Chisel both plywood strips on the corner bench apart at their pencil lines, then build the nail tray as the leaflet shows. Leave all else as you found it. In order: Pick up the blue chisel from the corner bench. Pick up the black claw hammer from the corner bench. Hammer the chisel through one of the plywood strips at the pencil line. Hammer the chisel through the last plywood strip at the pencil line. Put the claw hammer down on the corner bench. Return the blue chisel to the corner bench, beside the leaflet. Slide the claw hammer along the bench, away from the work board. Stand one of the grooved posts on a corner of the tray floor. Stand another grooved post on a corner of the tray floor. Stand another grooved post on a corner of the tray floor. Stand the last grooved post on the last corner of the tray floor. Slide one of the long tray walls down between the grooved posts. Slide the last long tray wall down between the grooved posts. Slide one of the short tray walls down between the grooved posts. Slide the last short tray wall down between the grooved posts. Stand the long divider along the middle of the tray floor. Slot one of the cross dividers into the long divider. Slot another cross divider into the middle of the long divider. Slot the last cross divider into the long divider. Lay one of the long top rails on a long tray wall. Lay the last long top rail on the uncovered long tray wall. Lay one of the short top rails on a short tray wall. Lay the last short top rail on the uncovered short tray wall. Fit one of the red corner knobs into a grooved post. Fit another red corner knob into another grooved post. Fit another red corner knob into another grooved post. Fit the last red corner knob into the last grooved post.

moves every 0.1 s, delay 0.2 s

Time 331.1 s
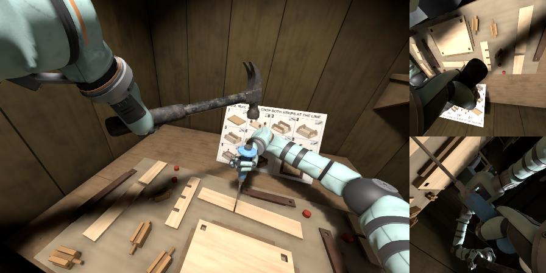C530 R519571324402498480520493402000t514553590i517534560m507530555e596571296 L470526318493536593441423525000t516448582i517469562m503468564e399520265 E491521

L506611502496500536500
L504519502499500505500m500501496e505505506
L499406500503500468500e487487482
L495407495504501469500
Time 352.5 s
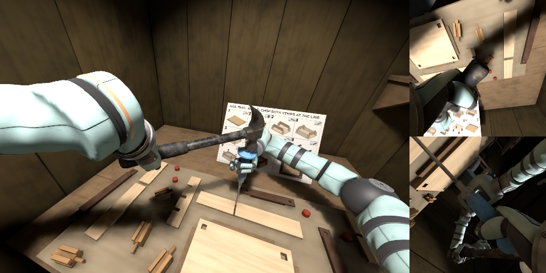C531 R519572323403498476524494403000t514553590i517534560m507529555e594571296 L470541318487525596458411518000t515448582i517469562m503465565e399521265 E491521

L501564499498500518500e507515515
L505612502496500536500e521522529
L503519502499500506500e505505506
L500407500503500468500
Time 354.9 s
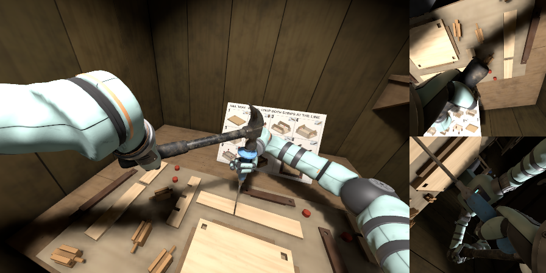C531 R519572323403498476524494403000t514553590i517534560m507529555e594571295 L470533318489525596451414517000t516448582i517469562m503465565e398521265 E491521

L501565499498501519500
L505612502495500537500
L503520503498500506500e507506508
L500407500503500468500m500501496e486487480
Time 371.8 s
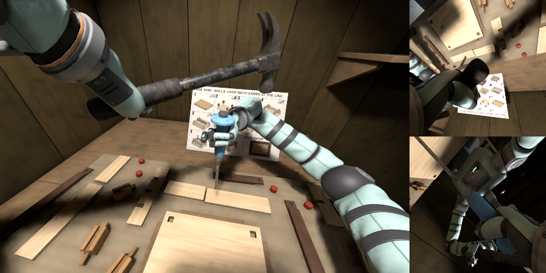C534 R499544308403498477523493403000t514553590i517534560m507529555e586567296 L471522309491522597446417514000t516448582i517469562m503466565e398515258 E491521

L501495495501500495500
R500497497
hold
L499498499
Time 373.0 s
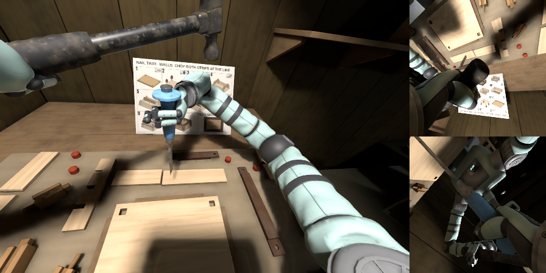C539 R466539300420498440560494420000t514553590i517534560m507529555e550567325 L440517290454522586444418491000t516448582i517469562m503466565e393512215 E467528

R501498498501500500500
hold
hold
hold
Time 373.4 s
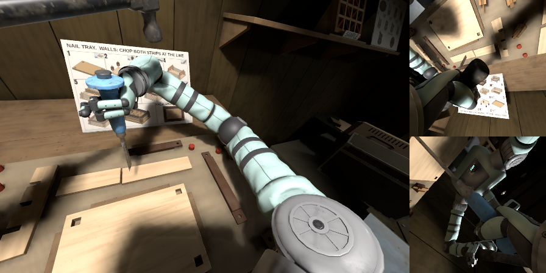C540 R455538295430498429571495430000t514553590i517534560m507529555e534566331 L431517281442522578446418483000t516448582i517469562m503466565e396512199 E459530

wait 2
R502498501500502499500
R504498504500505499500
R507498508499510499500
R509498512499515498500
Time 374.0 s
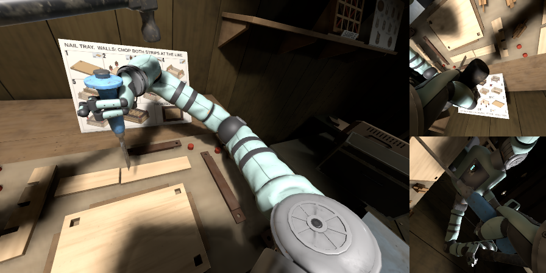C540 R455538295428498431569494428000t514553590i517534560m507529555e536566332 L431517281441522578446418482000t516448582i517469562m503466565e396512199 E458530

R510498515499517498500
R510498515499518498500
R510498515499518498500
R510498516498518498500
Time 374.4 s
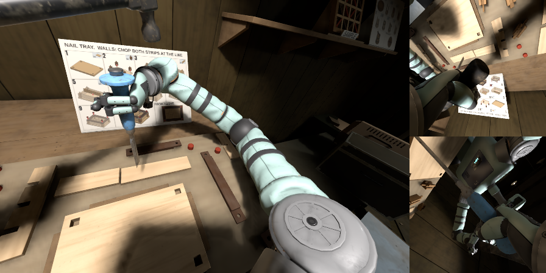C540 R458538302414499449551491415000t514553590i517534560m507529555e550567332 L431517281441522578446418482000t516448582i517469562m503466565e396512199 E458530

R509498516498518498500
R509498515499518498500
R509497514499518498500
R509497514499518498500
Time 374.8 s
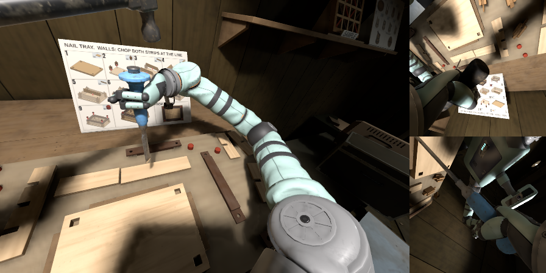C540 R462538312403501478522487403000t514553590i517534560m507529555e564567331 L431517281441522578446418482000t516448582i517469562m503466565e396512199 E458530

R508498515499518498500
R508498515498519498500
R508499515498519498500
R508499515499518498500
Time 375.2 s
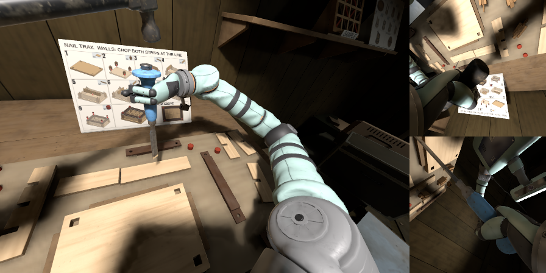C540 R465538319400503502497485401000t514553590i517534560m507529555e577563327 L431517281441522578446418482000t516448582i517469562m503466565e396512199 E458530

R508500515499518498500
R507500514498518498500
R507500514498518498500
R507501515499519498500
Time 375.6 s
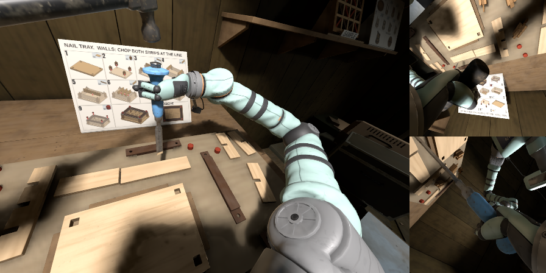C540 R469539328405507530470483406000t514553590i517534560m507529555e587556323 L431517281441522578446418482000t516448582i517469562m503466565e395512199 E458530

R508501515499519498500
R507500515498518498500
R506501515498518497500
R506501514499518498500
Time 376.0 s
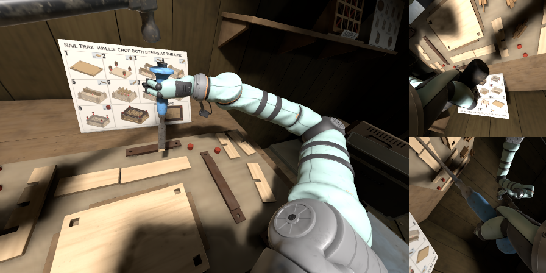C540 R472540336417510555445482419000t514553590i517534560m507529555e593545318 L431517281441522578446418482000t516448582i517469562m503466565e395512199 E458530

R508499515499518498500
R509499516498519498500
R509500516498519498500
R508503516498518497500
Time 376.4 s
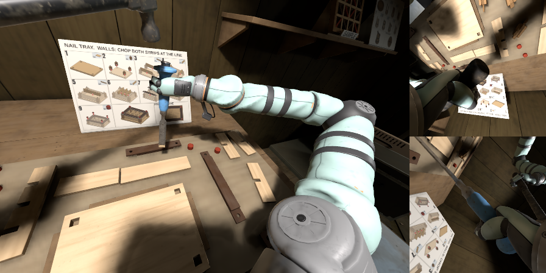C540 R475541344435513575424481437000t514553590i517534560m507529555e593532314 L431517281441522578446418482000t516448582i517469562m503466565e396512199 E458530

R507503516498518497500
R508503516497518497500
R512505517494516498500
R516508518490514499500
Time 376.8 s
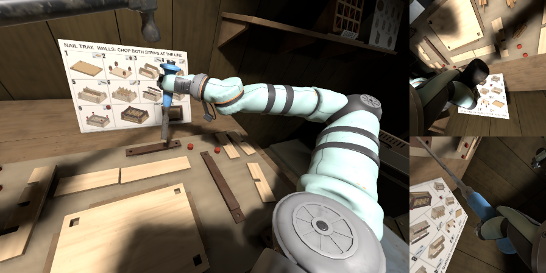C540 R479543353458518589410482461000t514553590i517534560m507529555e591532316 L431517281441522578446418482000t516448582i517469562m503466565e395512199 E458530

R521510520487512500500
R524511522486511500500
R526512523485511501500
R526513522484510501500
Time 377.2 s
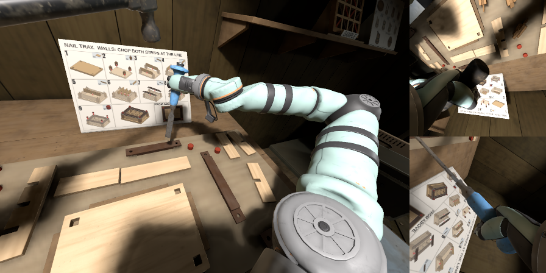C540 R488548363477533592404479483000t514553590i517534560m507529555e593531314 L431517281441522578446418482000t516448582i517469562m503466565e396512199 E459530

R525513522484510501500
R525513523485511500500
R526513523485511500500
R526513523485510501500
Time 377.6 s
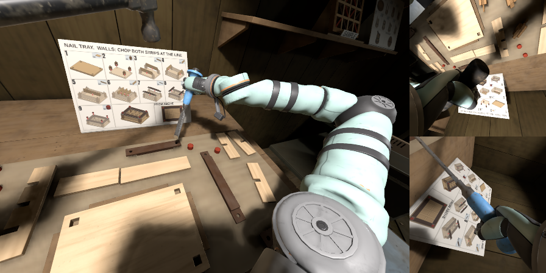C540 R500556374490553584403476504000t514553590i517534560m507529555e596530311 L431517281441522578446418482000t516448582i517469562m503466565e395512199 E458530

R526512523484510501500
R526512523484511501500
R526513523485511501500
R526513523485510501500
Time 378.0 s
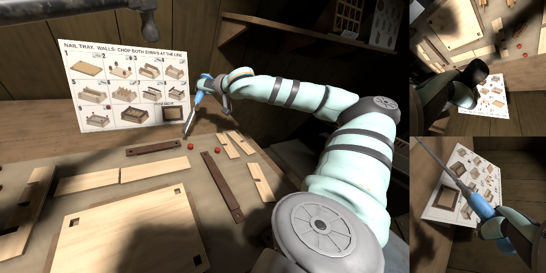C540 R512563384501572569406478525000t514553590i517534560m507529555e596531311 L431517281441522578446418482000t516448582i517469562m503466565e395512199 E458530

R526513523485510500500
R526513524485511500500
R525513524485511501500
R524514523486510501500
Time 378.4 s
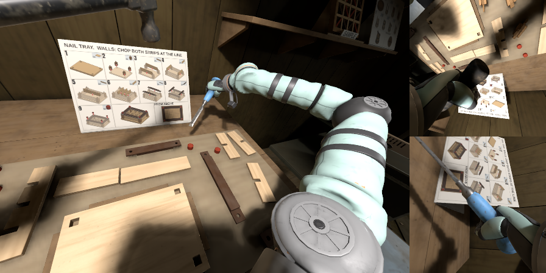C540 R525572396511587547412486546000t514553590i517534560m507529555e593533314 L431517281441522578446418482000t516448582i517469562m503466565e395512199 E458530

R518516520489508500500
R511519516493505500500
R504522512497503500500
R498523509
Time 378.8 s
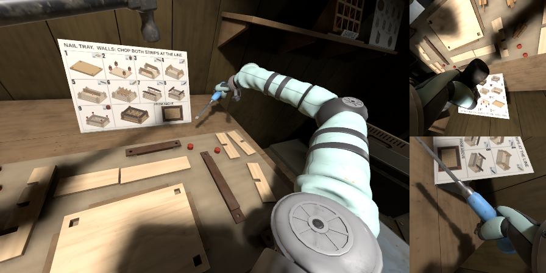C540 R533581405514595529418494557000t514553590i517534560m507529555e588537319 L431517281441522578446418482000t516448582i517469562m503466565e395512199 E458530

R497517506
R498510503
R499503500
R500499498500500500500
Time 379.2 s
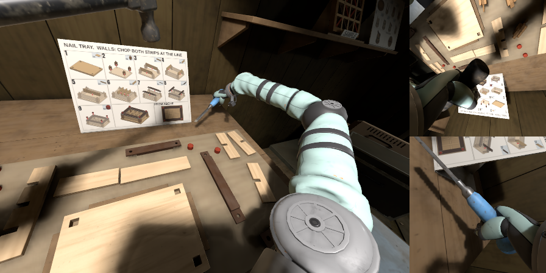C540 R533590409515595529419495558000t514553590i517534560m507529555e585541322 L431517281441522578446418483000t516448582i517469562m503466565e395512199 E458530

hold
hold
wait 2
R499496498
hold
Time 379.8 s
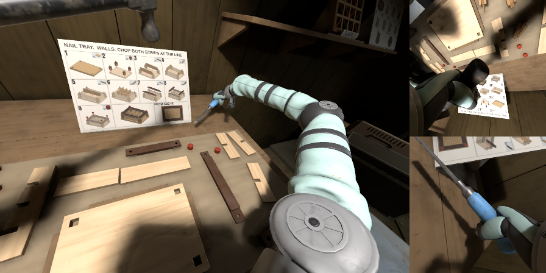C540 R533590409515595529419495558000t514553590i517534560m507529555e585541322 L431517281441522578446418482000t516448582i517469562m503466565e395512199 E458530

R499496498
hold
hold
R501503497500500501500
R501510496
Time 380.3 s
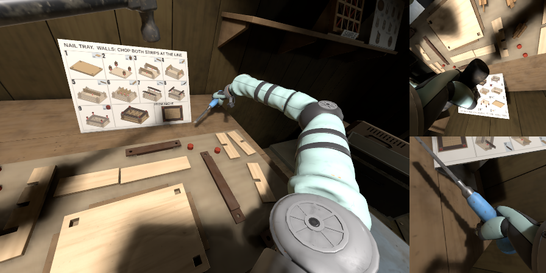C540 R532590409515595529419495558000t514553590i517534560m507529555e585541322 L431517281441522578446418482000t516448582i517469562m503466565e395512199 E458530

R502512496
R501510497
R500507497
R500505497
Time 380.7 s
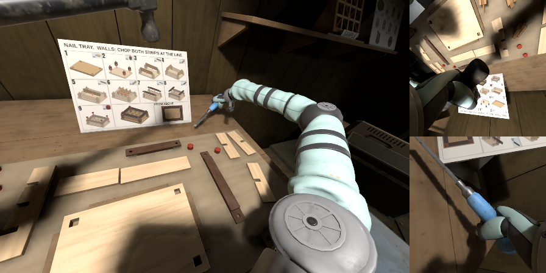C540 R533596409514595528419495558000t514553590i517534560m507529555e585543322 L431517281441522578446418483000t516448582i517469562m503466565e395512199 E458530

R500502498
hold
hold
hold
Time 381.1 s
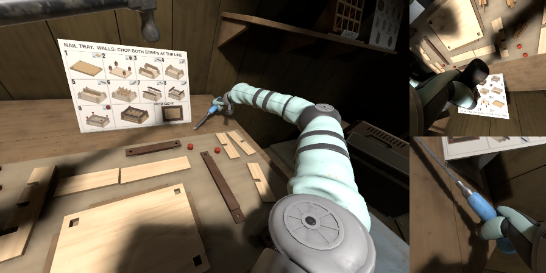C540 R533598409514595528419495558000t514553590i517534560m507529555e585543322 L431517281441522578446418482000t516448582i517469562m503466565e395512199 E458530

Rt507485510i500499504m500500508
Ri500499505m500501510
hold
Rt502493504i500499505m500503510
Rm499501507
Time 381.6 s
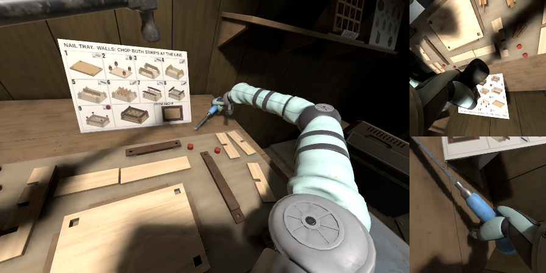C540 R533598409514595528419495558000t520540599i517533565m507529563e585543322 L431517281441522578446418482000t516448582i517469562m503466565e395512199 E458530

R500497498500501500500i500498503m500498504
Ri500497502m500496502
Ri499495501m500496502
Ri499497502m500497503
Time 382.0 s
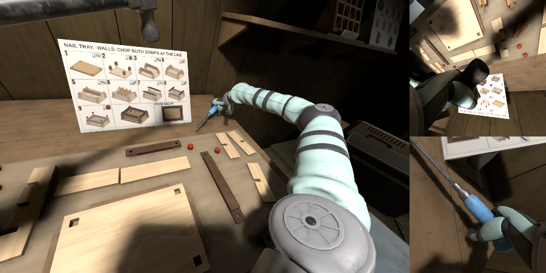C540 R533598409514595528419495559000t521535602i517531569m507528570e585543323 L431517281441522578446418482000t516448582i517469562m503466565e395512199 E458530

Rt500502500i499498504m500498504
Rt499503500i500500504m500499504
Ri500500505m500499505
Rt497507498
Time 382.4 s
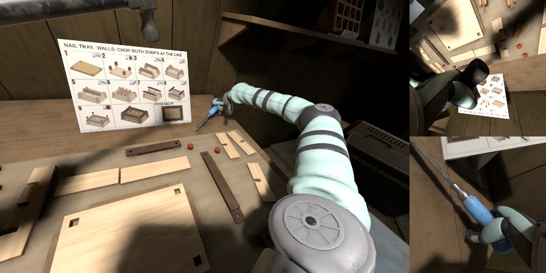C540 R533598409514595528419495559000t522532603i517530571m507526574e585543323 L431517281441522578446418482000t516448582i517469562m503466565e395512199 E458530

Rt497487501i500497502m498507511
Rt498497501i500497502m497508511
Rt498499500i500497502m498508511
Rt499505499i500497502m499505508
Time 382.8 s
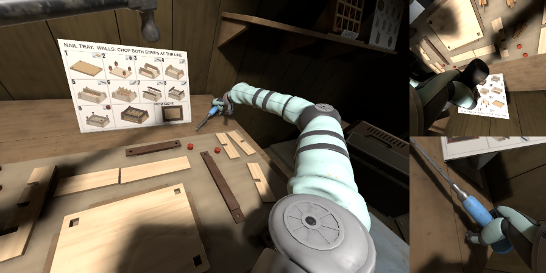C540 R533598409514595528419495559000t520526604i517528574m505530584e585543323 L431517281441522578446418482000t516448582i517469562m503466565e395512199 E458530

Rt498504499i500496501
Rt499504499m500501505
Ri500497501
Rt500506498i499498502
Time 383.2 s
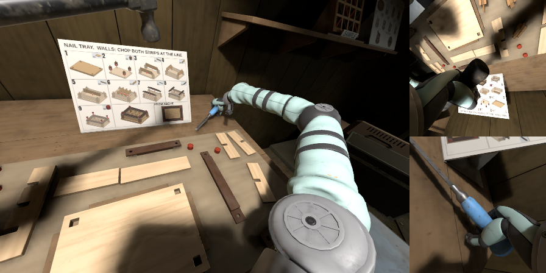C540 R533598409514595528419495559000t519526604i517526575m504535592e585543323 L431517281441522578446418482000t516448582i517469562m503466565e395512199 E458530

Ri499499503
Rt500506498i499500504
Ri500502506
Ri501503507
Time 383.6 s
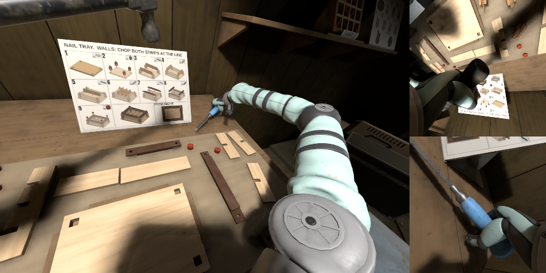C540 R533598409514595528419495559000t517525604i516526576m504535594e585543323 L431517281441522578446418483000t516448582i517469562m503466565e395512199 E458530

Ri501504508
Rt498492500i500502506m500508507
Rt500484501i500506507m500513508
Rt501483501i500510509m500513508
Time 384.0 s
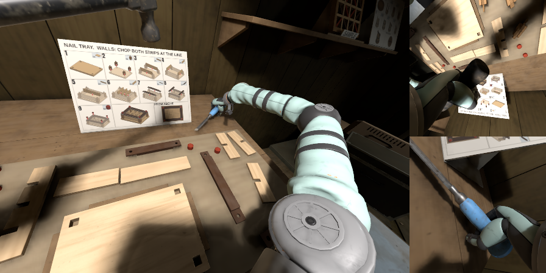C540 R533598409514595528419495559000t517523604i517530584m504538597e585543323 L431517281441522578446418482000t516448582i517469562m503466565e395512199 E458530

Ri500510509m499512505
Rt501490500i500511508m499512503
Rt499493500i498512507m499511502
Rt498496500i499513506m500511501
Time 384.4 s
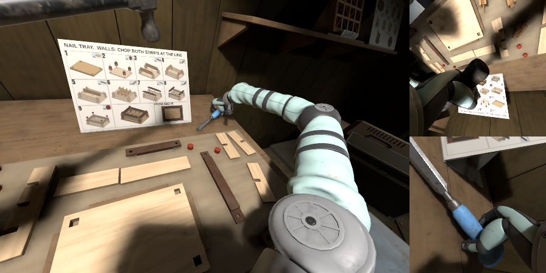C540 R533598409514595528419495559026t518508605i517541594m504552604e585543323 L431517281441522578446418482000t516448582i517469562m503466565e395512199 E458530

Ri501514505m500510501
Rt501503500i502512504
Ri502507503
Rt502503500i501504502
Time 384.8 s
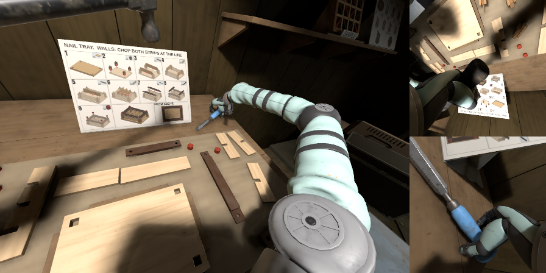C540 R533598409514595528419495559044t517505605i517559602m503565605e585543323 L431517281441522578446418482000t516448582i517469562m503466565e395512199 E458530

Rt501503500i500502502
Rt500504500i500503502
Rt499505500i500503502
Rt498505500i500504502
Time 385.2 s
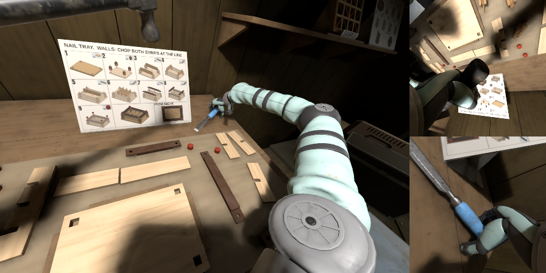C540 R533598409514595528419495559043t518508605i518562604m503565605e585543323 L431517281441522578446418482000t516448582i517469562m503466565e395512199 E458530

Rt497503500
Rt498500500i500501500m500499500
Rt502497500
hold
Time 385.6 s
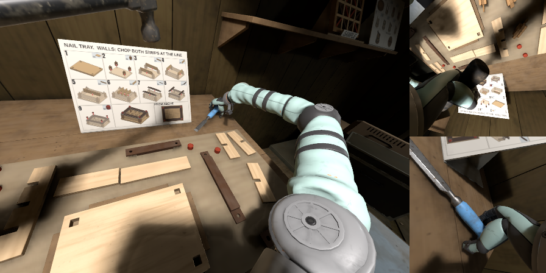C540 R533598409514595528419495559041t515512605i518566606m503566605e585543323 L431517281441522578446418482000t516448582i517469562m503466565e395512199 E458530

Rt501499500
Rt499502500i500501501m500501500
Rt498501500i500502501m500502500
Rt499499500i500503500m500503500
